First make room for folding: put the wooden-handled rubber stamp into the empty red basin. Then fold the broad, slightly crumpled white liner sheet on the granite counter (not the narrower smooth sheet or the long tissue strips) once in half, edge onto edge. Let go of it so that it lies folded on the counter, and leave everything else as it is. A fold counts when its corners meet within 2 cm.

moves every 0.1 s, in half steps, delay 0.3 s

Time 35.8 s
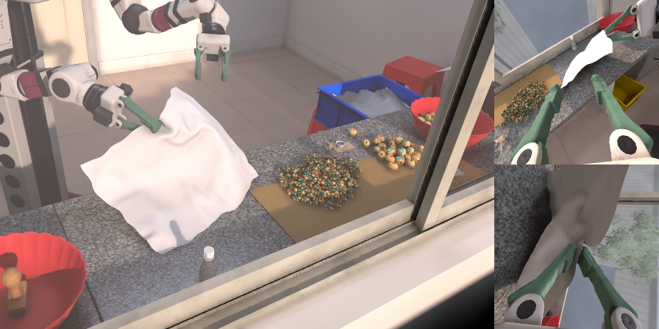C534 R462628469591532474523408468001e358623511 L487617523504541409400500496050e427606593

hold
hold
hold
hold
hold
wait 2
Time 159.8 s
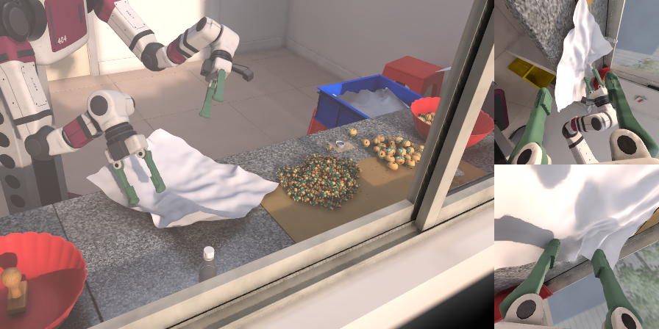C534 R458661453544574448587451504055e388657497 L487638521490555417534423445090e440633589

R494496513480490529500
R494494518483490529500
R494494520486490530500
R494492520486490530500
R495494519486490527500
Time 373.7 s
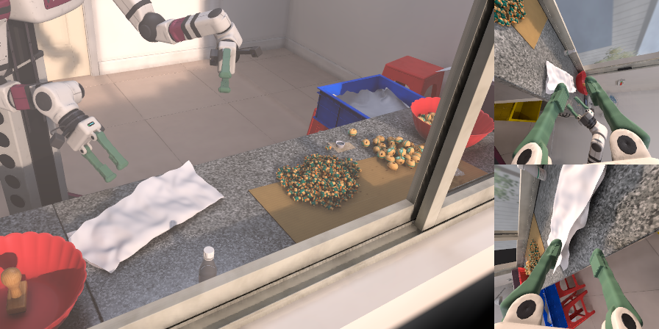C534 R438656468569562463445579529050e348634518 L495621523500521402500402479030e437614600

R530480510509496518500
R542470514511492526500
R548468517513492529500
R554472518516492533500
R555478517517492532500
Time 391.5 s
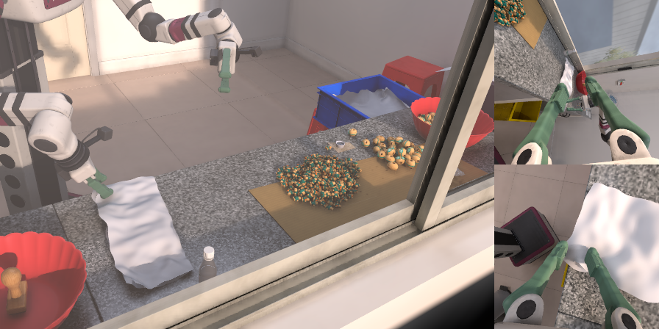C534 R430667467529587540552521417031e355615467 L495621523500521402500402479030e437614600

R498506501474500485500
R500506500473500484500
R500508500473500484500
R500508500473500484500
R500508500475500483500
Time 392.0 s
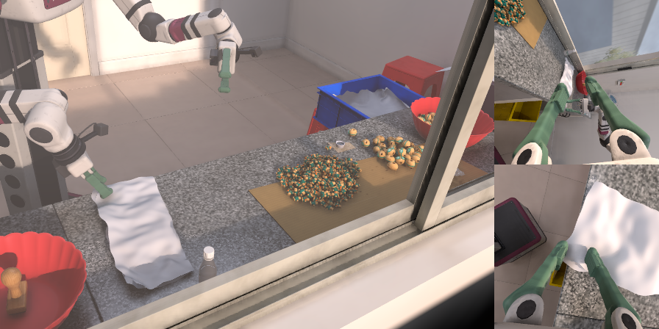C534 R429668467538589524553500415031e350618472 L495621523500521402500402479030e437614600

R502508499475500483503
R501508497474500485500
R501510497474500485505
R502512496473500484500
R503508498480500487500
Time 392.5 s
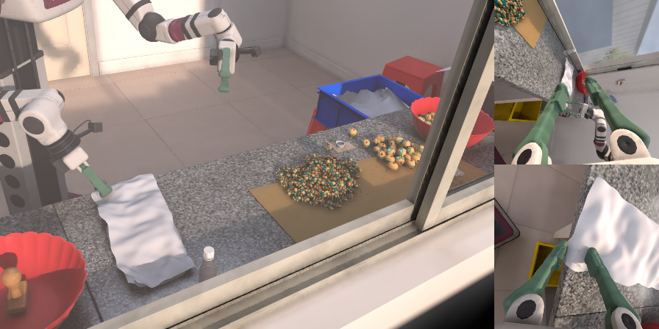C534 R429669467554584501551468420032e342626489 L495621524500521402500402479030e437614600

R500504500490502495500
hold
hold
hold
hold
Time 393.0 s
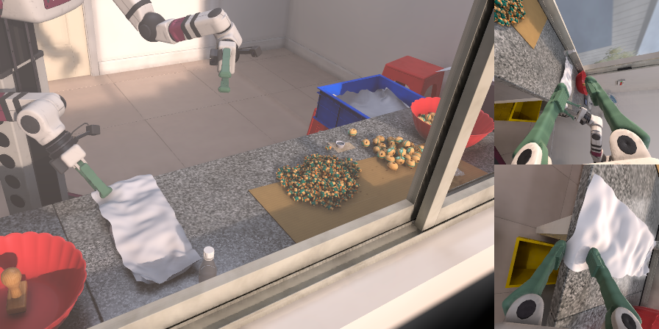C534 R429671467561579488547453425036e340629499 L495621523500521402500402479030e437614600

hold
R499500503510500505503
R498498504522500512500
R499496503527500516500
R498494501527500516500
R498494501526498515495
R498494501524498516500
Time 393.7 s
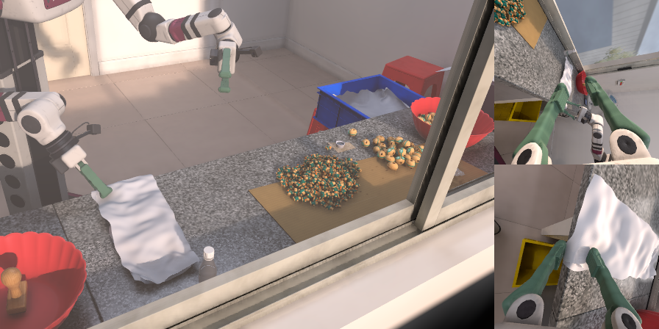C534 R429670467557582494548461422037e341628494 L495621523500521402500402479030e437614600

R498494501525500517500
R501494502527500516500
R500494500527500516500
R500494500527500516500
R500494500524500516500
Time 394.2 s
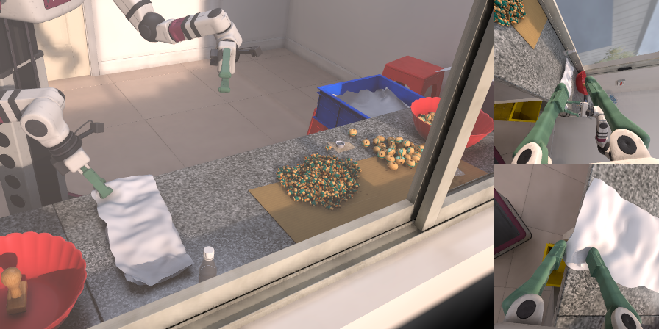C534 R429669468543589517553491415035e347620476 L495621523500521402500402479030e437614600

R498494501523500514500
R498496501515500509500
R500498500
hold
hold
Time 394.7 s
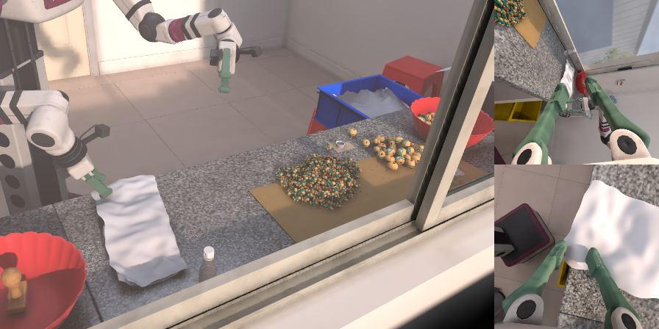C534 R429667468531588536552516416034e353615468 L495621523500521402500402479030e437614600

hold
R498486501499500498497
R498472501496500498492
R497468502493498497500
R498468504495498496490
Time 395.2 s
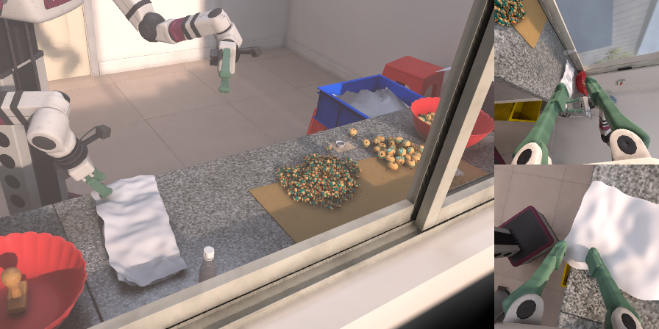C534 R429666468530587538552519417034e354615468 L495621523500521402500402479030e437614600

R498466504495500496500
R497470502492500495500
R498482501
hold
hold
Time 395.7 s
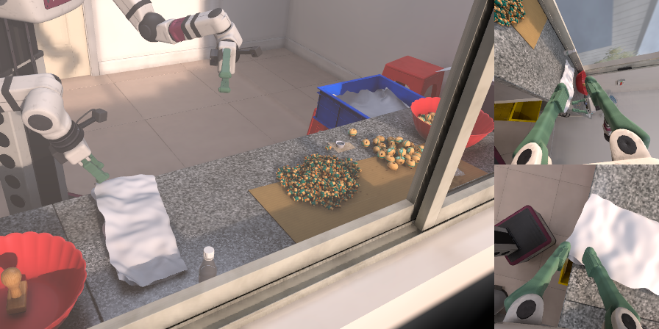C534 R428657468532589533553512416023e350610464 L495621523500521402500402479030e437614600

hold
hold
R516492499493500500513
R536486497485500502540
R556486491480504505540
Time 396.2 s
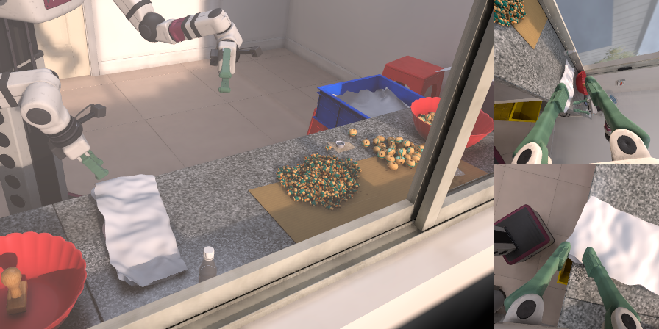C534 R428656468533589532553511416023e348608463 L495621523500521402500402479030e437614600

R572490484479508508540
R582496473482514513537
R586502463489518516500
R583506463492520517500
R573510466491518515500
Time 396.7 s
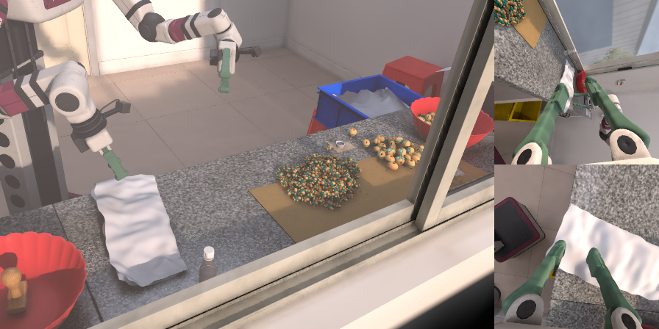C534 R441653465530594518549501413042e363617469 L495621523500521402500402479030e437614600

R550522478492512510500
R528532488
R510538494
R501540497
R499534498
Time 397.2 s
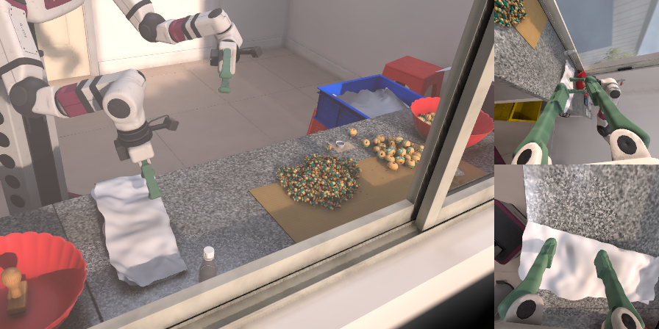C534 R461658457519598508537501407066e395616478 L496621523500521402500402479030e437614600

R500524500
R500520500
R500520500
R498512501
hold
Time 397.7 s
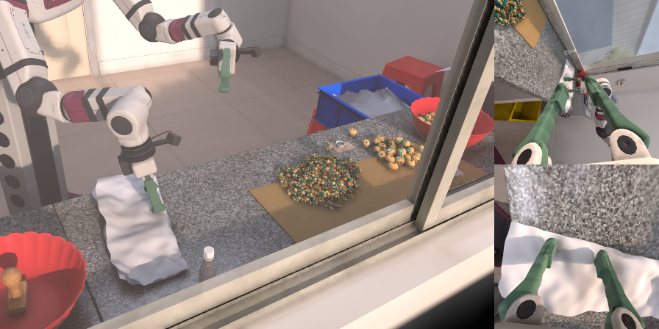C534 R461666457520598508536500407066e395618481 L495621523500521402500402479030e437614600

hold
hold
hold
hold
R502500499500502500500
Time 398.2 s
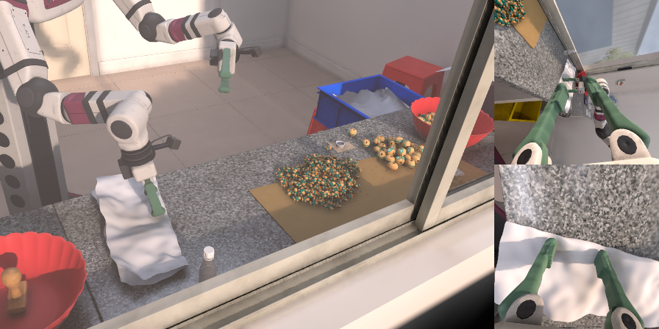C534 R461668457520598507536500407066e395618481 L495621523500521402500402479030e437614600

R508500497500512500500
R514500496501522497500
R518500496501526494500
R520500497501526494500
R521500499500526496500
R521500499500526496500
